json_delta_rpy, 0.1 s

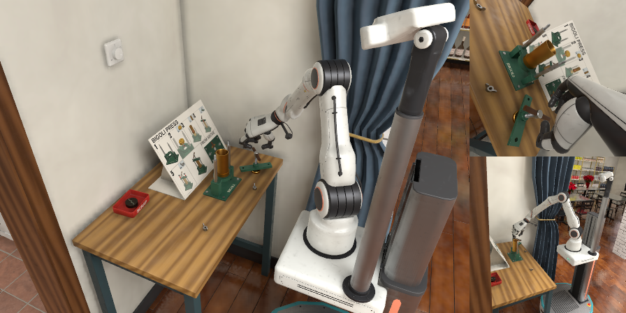R 496 -431 977, 15 -32 -94, 92 40 1, 23, tips 24 36 155, 24 97 157, 9 62 106, -14 57 94, -30 55 85. Base. Camera -30 911 1889, 36 -75 -55, -90 -43 0

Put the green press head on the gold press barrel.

{"arm": {"position": {"x": -0.2, "y": 0.2, "z": -1.1}, "rotation": {"roll": 0.2, "pitch": 0.1, "yaw": 0.0}, "grip": 0.16}}
